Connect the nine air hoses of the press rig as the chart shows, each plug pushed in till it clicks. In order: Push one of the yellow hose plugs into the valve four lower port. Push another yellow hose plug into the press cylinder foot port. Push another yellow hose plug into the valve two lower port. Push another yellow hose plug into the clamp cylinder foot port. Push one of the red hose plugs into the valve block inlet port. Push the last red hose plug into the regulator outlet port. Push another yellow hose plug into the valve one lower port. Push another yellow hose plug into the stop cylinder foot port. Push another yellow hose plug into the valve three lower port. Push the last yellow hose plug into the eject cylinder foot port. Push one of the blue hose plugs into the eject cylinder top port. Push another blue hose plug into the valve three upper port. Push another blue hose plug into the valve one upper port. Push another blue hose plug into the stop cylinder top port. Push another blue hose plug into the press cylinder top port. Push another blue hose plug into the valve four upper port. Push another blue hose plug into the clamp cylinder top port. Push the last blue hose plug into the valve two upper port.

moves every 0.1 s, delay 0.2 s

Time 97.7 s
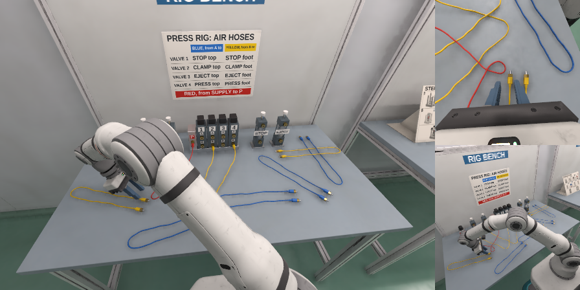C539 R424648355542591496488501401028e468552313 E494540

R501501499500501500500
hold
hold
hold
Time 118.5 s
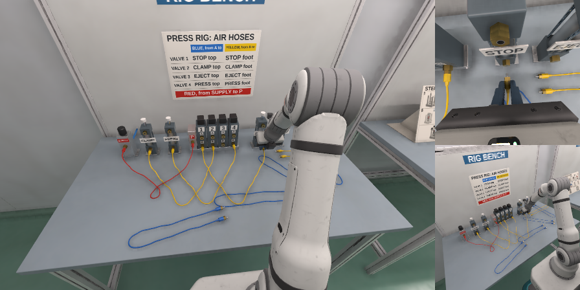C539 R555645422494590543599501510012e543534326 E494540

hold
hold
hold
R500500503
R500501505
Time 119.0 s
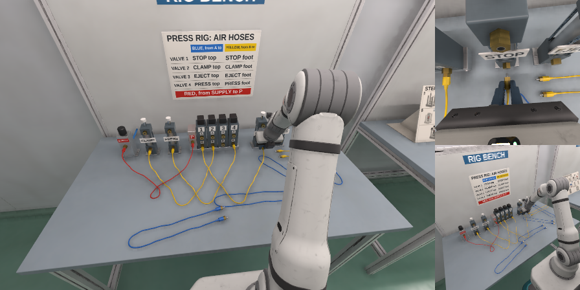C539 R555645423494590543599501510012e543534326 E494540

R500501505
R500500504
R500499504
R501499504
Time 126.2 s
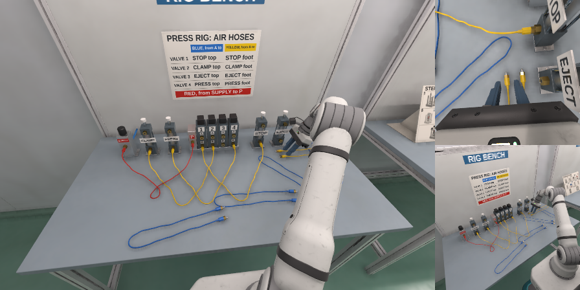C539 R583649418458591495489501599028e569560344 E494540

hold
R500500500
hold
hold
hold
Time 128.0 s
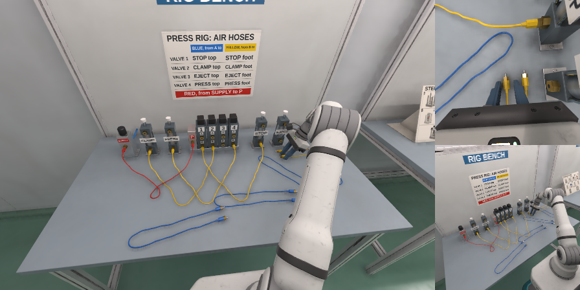C539 R581656418458591494489501599018e569562345 E494540

hold
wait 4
R500493498500501500500
R500482495500502500500
R500469490500505500500
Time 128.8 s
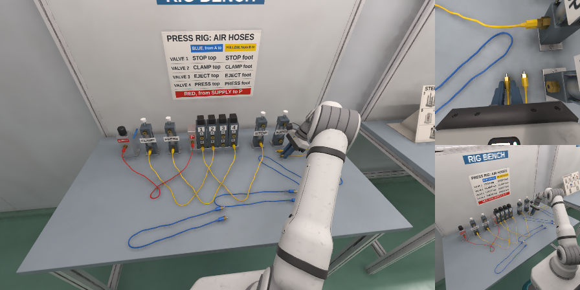C539 R581655418458591494489501599012e569561345 E494540

R499462484500508500500
R493463478500512500500
R485468475500515500500
R477475474500517500500
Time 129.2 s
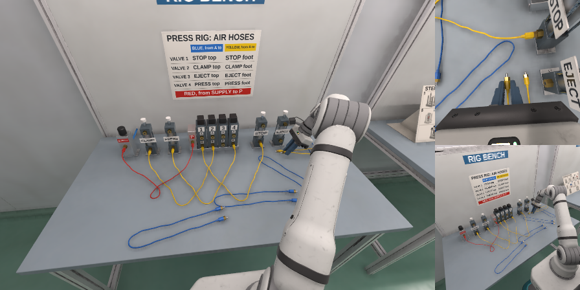C539 R581642413458591499498501600012e566548335 E494540

R473480474500517500500
R471484475499517501500
R470488478499517501500
R470492484500518500500
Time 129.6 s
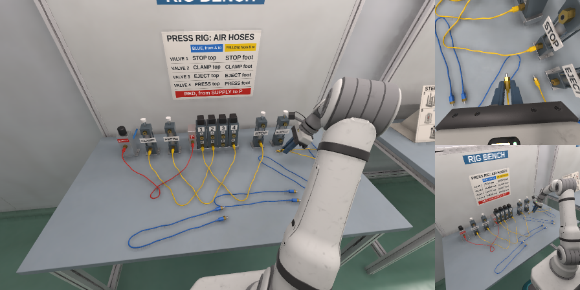C539 R572633403459591508521500598012e559536324 E494540

R469495489500518500500
R469497494500517500500
R469499497500517500500
R469500499500517500500
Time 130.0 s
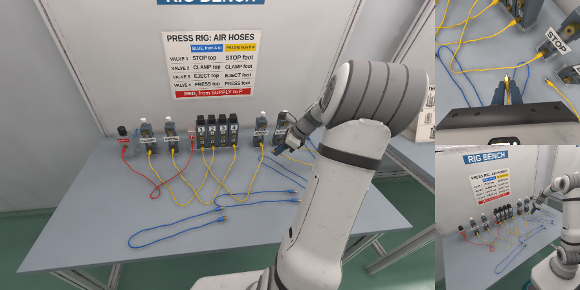C539 R558629396463591520549501587012e548525309 E494540

R469500499500518500500
R470499500500518500500
R470498500500517501500
R469499501500517501500
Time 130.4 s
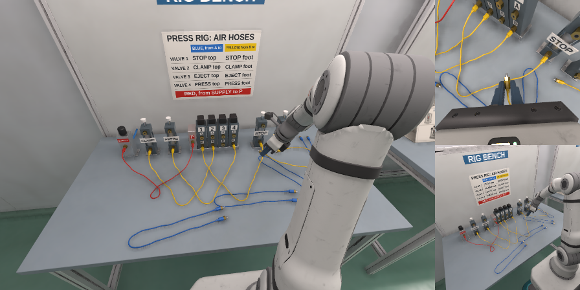C539 R544629395470591529570501571012e541522303 E494540

R468501502500517500500
R467502503500517500500
R468502504500518500500
R468503506500518501500
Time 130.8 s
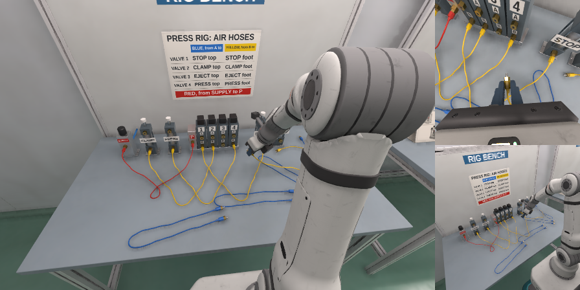C539 R531629395478591536586501551012e535520299 E494540

R469505509500517501500
R472513517500516500500
R476521524500515500500
R479526530501512501500
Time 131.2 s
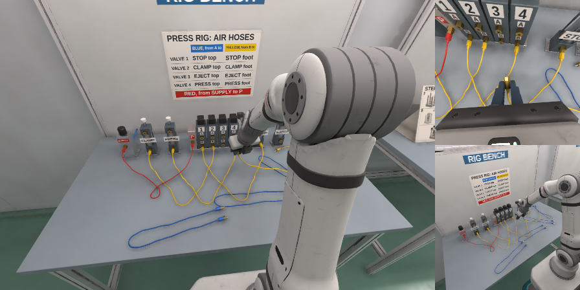C539 R517631399488591540596501527012e529522303 E494540

R483526532501509501500
R488521529501506501500
R493514525
R497507518
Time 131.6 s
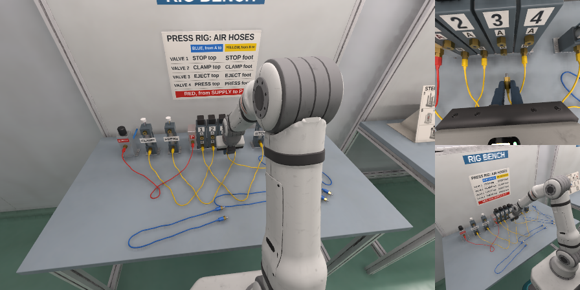C539 R509642411494591542599501511012e523529318 E494540

R499504512500500500500
R500502506
R500500502
hold
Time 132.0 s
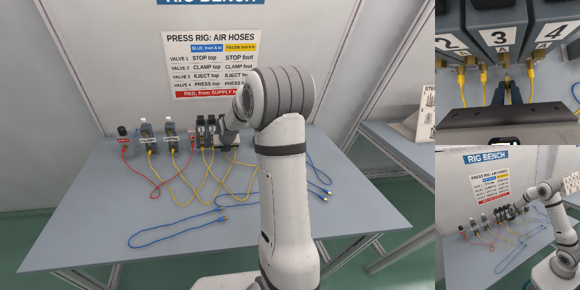C539 R507646419495590542599501510012e522532324 E494540

hold
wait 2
R500500502
R499500504
R499500504
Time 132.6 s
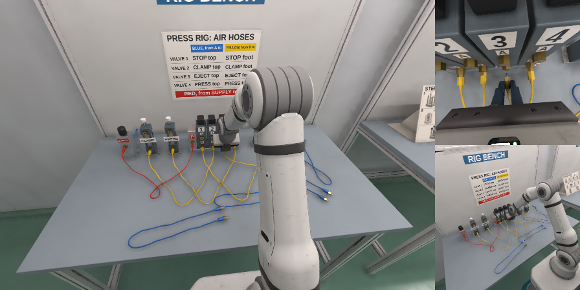C539 R507646419495590543599501510012e522532324 E494540

R500499503
R500499503
R500499504
R499500506
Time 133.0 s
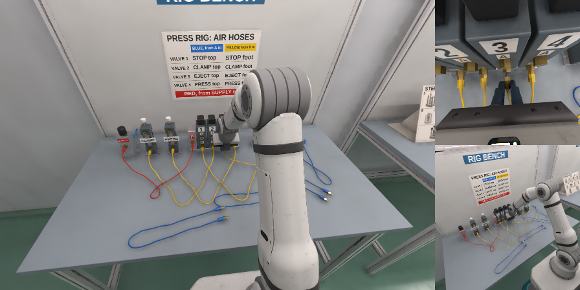C539 R507645420495590543599501510012e522533325 E494540

R499499506
R499499506
hold
hold
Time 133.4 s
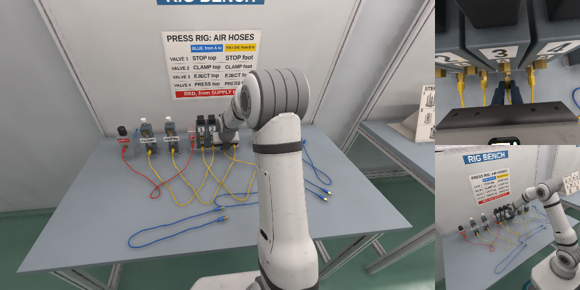C539 R507645422495591542599501510012e522534326 E494540

R499500505
R499500507
R499500508
R499500509
R499500507
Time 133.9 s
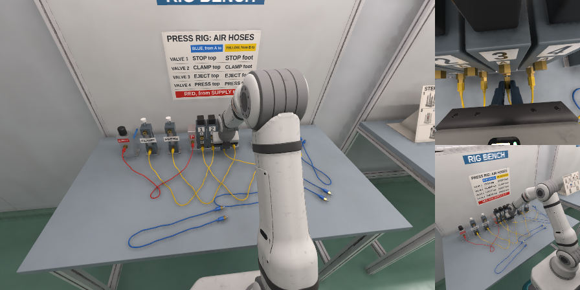C539 R507645423495591542599501510012e522534327 E494540

R499500508
R499500509
hold
hold
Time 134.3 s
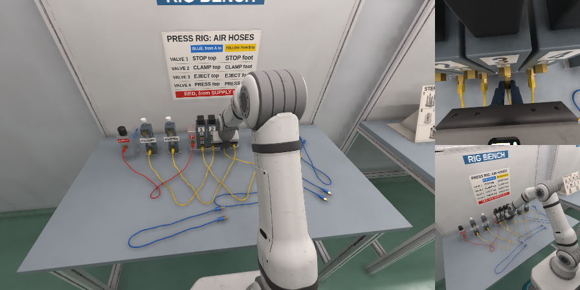C539 R507645423495591541599501510012e522535328 E494540

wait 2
R500501506
R500501503
R500501501
R500501500
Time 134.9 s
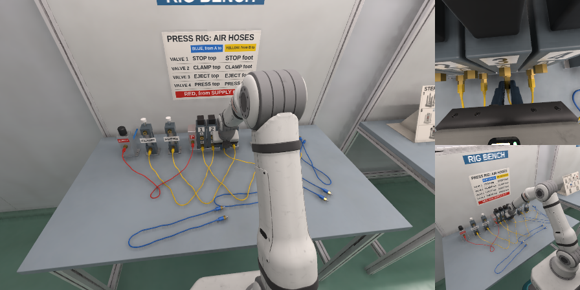C539 R507645423495591541599501510012e522534327 E494540

R500501499
R500501498
hold
hold
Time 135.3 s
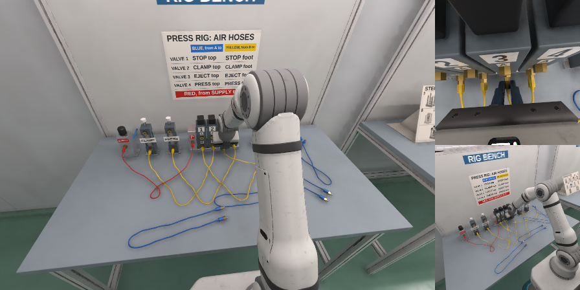C539 R507645423494590543599501510012e522534326 E494540

hold
hold
hold
R500501499
R499501500499500500516
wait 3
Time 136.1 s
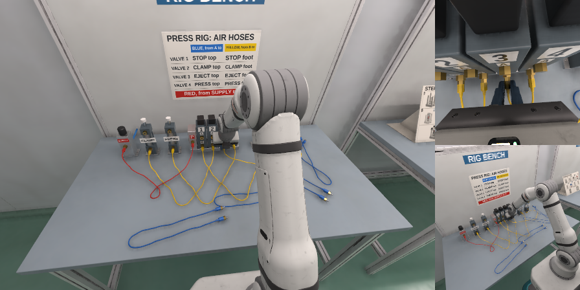C539 R507646423495590543599501510016e522534326 E494540

hold
hold
R501491496
R503482490
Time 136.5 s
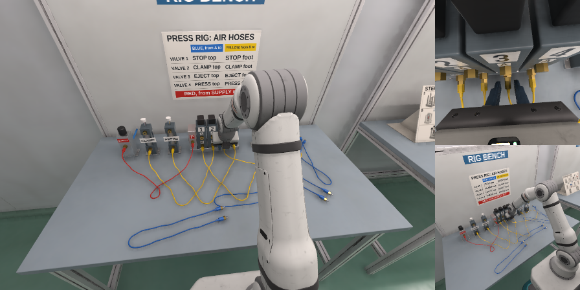C539 R507646423494590542599501510028e522534326 E494540

R509473482500499500503
R518470477500497500500
R530475478499494500500
R540483482498492499500
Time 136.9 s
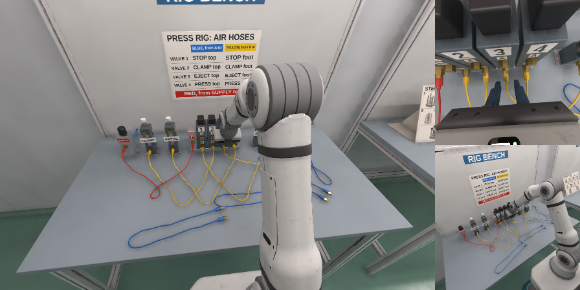C539 R511636416494590542599501512028e525528316 E494540

R546489487498492499495
R549490491498491500500
R549492494498490500500
R548495498498489499500
